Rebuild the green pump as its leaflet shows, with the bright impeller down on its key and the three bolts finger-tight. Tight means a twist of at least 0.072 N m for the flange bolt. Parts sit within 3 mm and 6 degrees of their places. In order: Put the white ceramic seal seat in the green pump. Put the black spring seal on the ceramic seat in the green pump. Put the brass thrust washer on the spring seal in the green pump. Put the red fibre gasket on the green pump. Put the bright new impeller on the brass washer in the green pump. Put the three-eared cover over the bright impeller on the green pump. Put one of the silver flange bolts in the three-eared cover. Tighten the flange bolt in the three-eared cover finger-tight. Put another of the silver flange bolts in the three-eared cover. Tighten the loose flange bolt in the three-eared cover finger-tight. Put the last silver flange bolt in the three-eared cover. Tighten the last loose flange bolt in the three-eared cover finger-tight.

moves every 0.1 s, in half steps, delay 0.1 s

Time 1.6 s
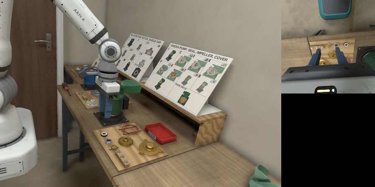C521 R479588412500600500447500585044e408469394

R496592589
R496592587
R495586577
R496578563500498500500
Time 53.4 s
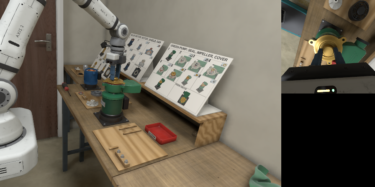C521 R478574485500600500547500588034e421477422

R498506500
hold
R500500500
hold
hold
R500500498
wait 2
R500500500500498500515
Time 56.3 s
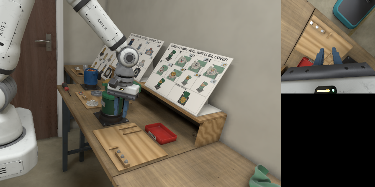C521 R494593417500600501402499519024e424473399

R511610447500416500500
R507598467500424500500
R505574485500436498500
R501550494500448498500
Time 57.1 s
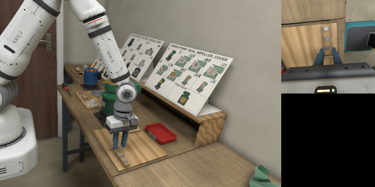C521 R496618407500600500415500447024e445483399

hold
R500502502
R500506502
R500510502500498500500
R500512500
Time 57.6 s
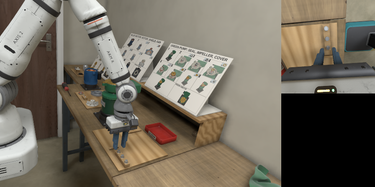C521 R496619407500600500415500447024e446483399

R500512500
R500512500
R500512500
R500512500
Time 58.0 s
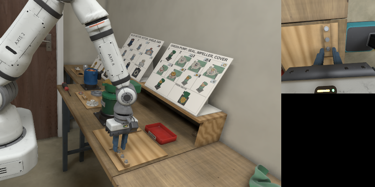C521 R496621407500600500416500446024e448484399

R498510500500500500476
hold
hold
hold
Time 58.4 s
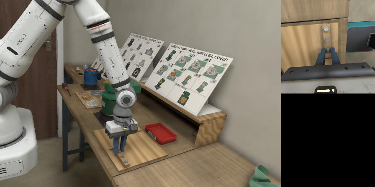C521 R496623407500600500416500446012e449485399

hold
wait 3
R500484500
R500464502
R495436513500492500500
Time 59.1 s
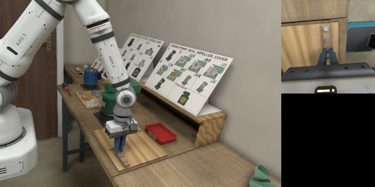C521 R496622407500600500416500446009e448485399

R489416527500482500500
R479404550500470500500
R471400571500460500500
R466404586500450500500
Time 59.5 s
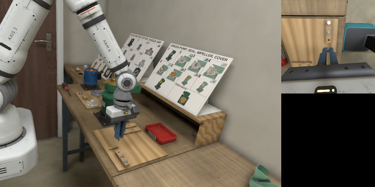C521 R493604414500600500425500434009e431476400

R463408592500444502500
R461414594500440502500
R459416596500436502500
R459420600500434502500
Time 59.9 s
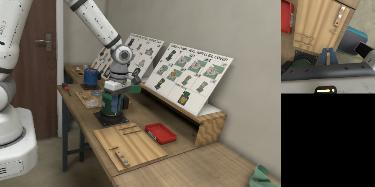C521 R486588430500600499451500413009e419472402

R458424604500432502500
R456430607502432502500
R454436609502432502500
R453446613502436502500
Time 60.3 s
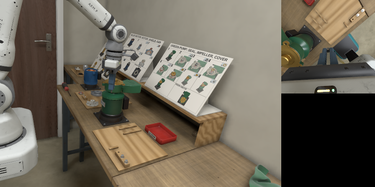C521 R478573451500600499495499400009e411470403

R455462613500438502500
R461492600500444502500
R469520577500450500500
R482536546502458500500
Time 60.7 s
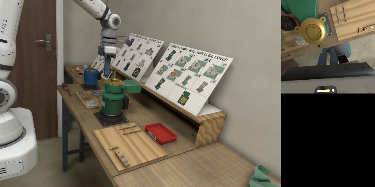C521 R468565472500600499537499407009e410471409

R492536521502466500500
R499524506502480502500
R500510502
hold
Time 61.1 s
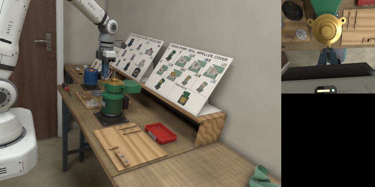C521 R466571478500600500558500418009e412473414

hold
hold
R498504498
R498506498
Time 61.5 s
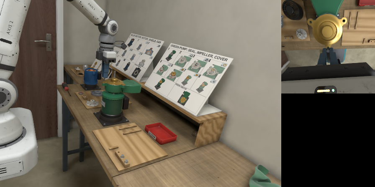C521 R466571478500600500558500419009e413473414

R498510498
R498512500
R500512500
R500510500
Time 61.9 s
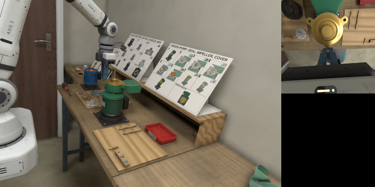C521 R466574478500600500558500418009e413473414

R500510500
R500512500
hold
hold
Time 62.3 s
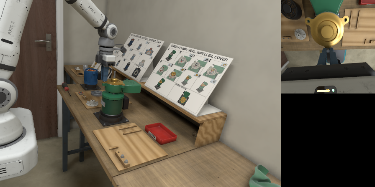C521 R466575478500600500558500418009e414473415

R498504500500514500500
R498502500500536500500
R498504500500570500500
R498504500500600500500
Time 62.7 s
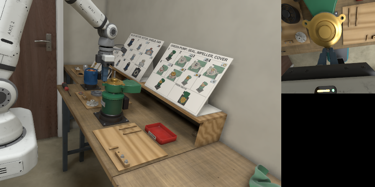C521 R466575478500600500537500407009e414473415

R498504500500618498500
R500504500498622498500
R500504500500622500500
R500504500500622500500
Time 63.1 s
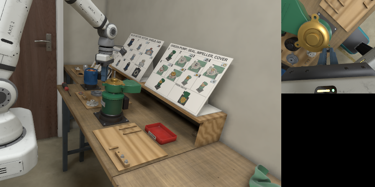C521 R466575478500600500458500409009e414473415

R500504498500622500500
R500504498500622500500
R500504498500624500500
R498504498498624500500
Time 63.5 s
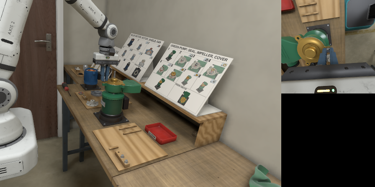C521 R466575478500600501408500461009e414473415

R498504498498622500500
R498504498500622500500
R498504498500622500500
R498504498500622500500
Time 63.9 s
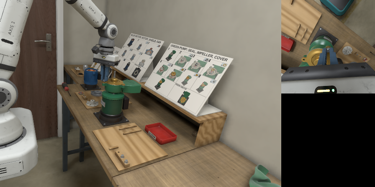C521 R466575478500600501409500542009e414473415

R498504498500622500500
R498504498500622500500
R498504498500622500500
R496504498500624500500
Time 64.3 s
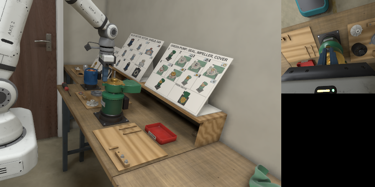C521 R466575478500600501471500596009e414473415

R496504498500624500500
R496504498500622500500
R496504498500622500500
R496504498500622500500
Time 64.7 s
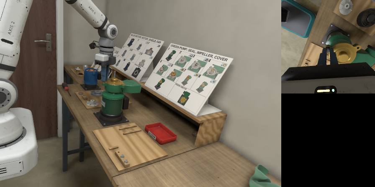C521 R466576478500600500552499586009e414473415

R496504500500622500500
R498504500500618500500
R498504500500600500500
R498504500500576500500
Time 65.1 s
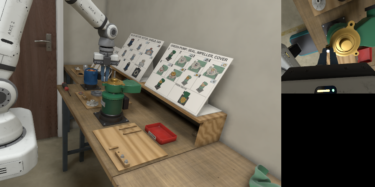C521 R466576478500600500598500521009e414473415

R498504500500552500500
R498502500500532500514
R498500500500508500507
R498498500500484500500
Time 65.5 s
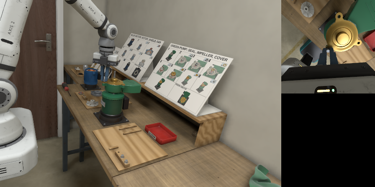C521 R466576478500600500599500490011e414473415

R500498500500450500500
R500498500500420500500
R500500500500398500500
R500500500500386500500
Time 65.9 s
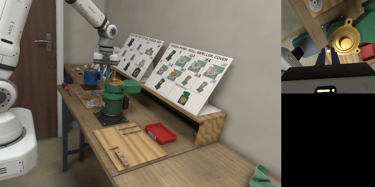C521 R466575478500600500593500537016e413473415

R500500500500382502500
R500500500500380502500
R500500500500380502500
R500498500500378500500
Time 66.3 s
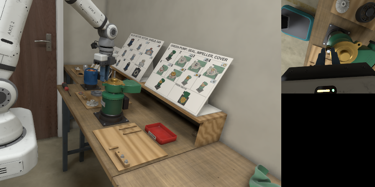C521 R466576478500600501545500589016e414473415

R500498500500378500500
R500500500500378500500
R500500498498380502500
R500500498498380502500
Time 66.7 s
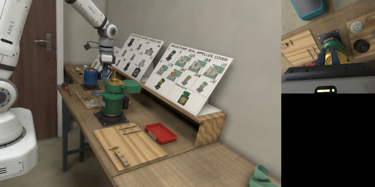C521 R466575478500600500454500589016e414473415

R500500500500380502500
R500500500500380500500
R500500500500380500500
R500500500500378500500
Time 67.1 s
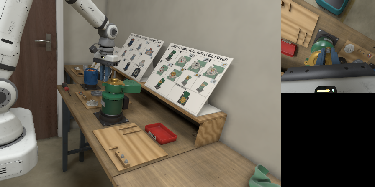C521 R466575478500600500406500535016e414473415

R500500500500378502500
R500500500500380502500
R500500500500380502500
R500500500500380500500
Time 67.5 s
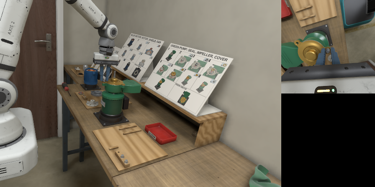C521 R466575478499600500417499445016e414473415

R500498500500378500500
R500498500500378500500
R500500500500378500500
R500500500500384502500
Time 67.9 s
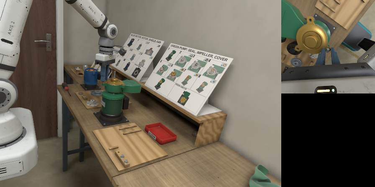C521 R466575478500600500475500403016e414473415

R500500500500406502500
R500500500500434500484
R500500500500462500500
R500498500500482500500
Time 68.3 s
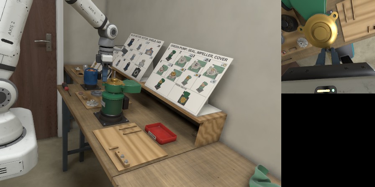C521 R466576478500600500534500406016e414473415

R500500500500494500500
hold
hold
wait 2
R500500498500538500500
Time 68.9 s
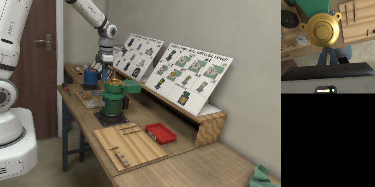C521 R466575478500600500538500408009e414473415

R500500498500578500500
R500500498500606498500
R500500498500614498500
R500500498500618498500
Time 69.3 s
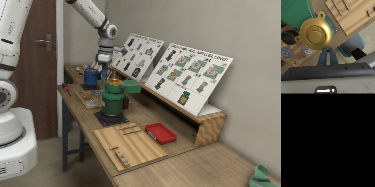C521 R466575478500600500476500403009e414473415

R500500496500620500500
R500500496500620500500
R500500496498618500500
R500500496498618500500
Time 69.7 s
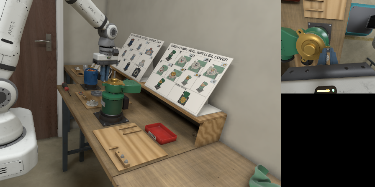C521 R466575478500600501418500442009e414473415

R500498496498620500500
R500498496498620500500
R498498496498618500500
R498498496500618498500
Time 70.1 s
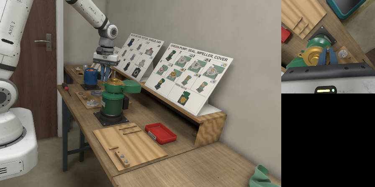C521 R466576478500600500402499520009e414473415

R498498496500620498500
R498498496500620500500
R498498496500620502500
R496498496500618500500
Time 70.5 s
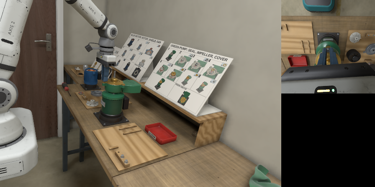C521 R466576478500600501448499585009e414473415

R496498496500618500500
R496498496500620500500
R496498498500620500500
R496498498500618500500
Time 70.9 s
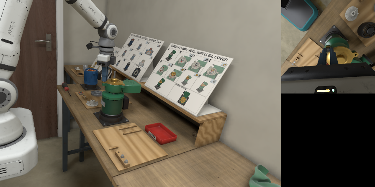C521 R466576478501600501527499596009e413473415

R496498498500618500500
R496498498500620500500
R496498498500620500500
R498498500500618500500
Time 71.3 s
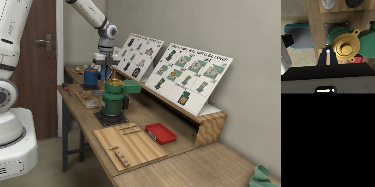C521 R466576478500600500593500537009e414473415

R498498500500614500500
R498498500500598498500
R498498500500574498500
R498498500500548498500
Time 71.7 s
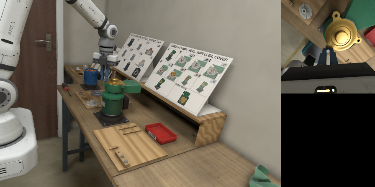C521 R466576478500600500597500476009e414473415

R500498500500528500514
R500498500500504500507
R500498500500482500500
R500500500500448500500
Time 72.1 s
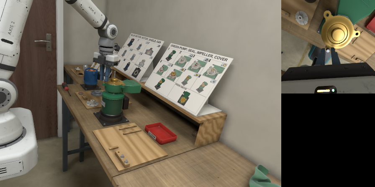C521 R466575478500600500594500465019e414473415

R500500500500420500500
R500500500500398502500
R498500500500386502500
R500500500500380502500
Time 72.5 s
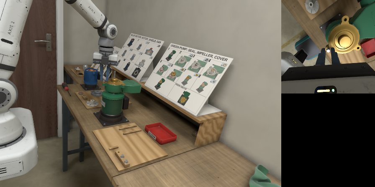C521 R466576478500600500596500528016e414473415

R500500500500380502500
R500498498500380502500
R500500500500380500500
R500500500500378500500
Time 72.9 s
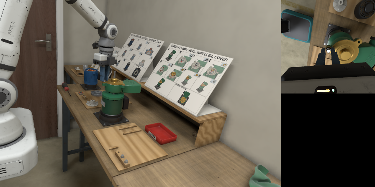C521 R466575478500600500552500585016e414473415

R500500500500378502500
R500500500500380502500
R500500500500380502500
R498500500500380500500
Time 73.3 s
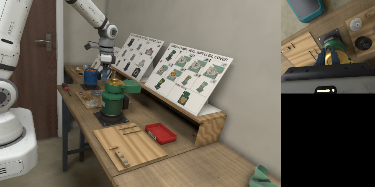C521 R466576478500600501462499592016e414473415

R500500500500378500500
R500500498500378500500
R500500498498380502500
R500500500498380502500
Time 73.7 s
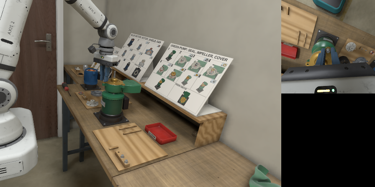C521 R466576478500600500406500533016e414473415

R500500502500380502500
R500500500500378500500
R500500498500378500500
R500500500500378500500
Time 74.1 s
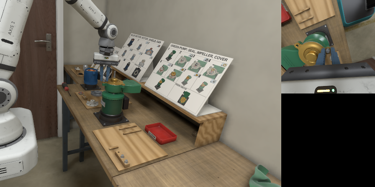C521 R466576478500600500408500462016e414473415

R500500500500380502500
R500498500500380502500
R500498500500384502500
R500500500500406500500
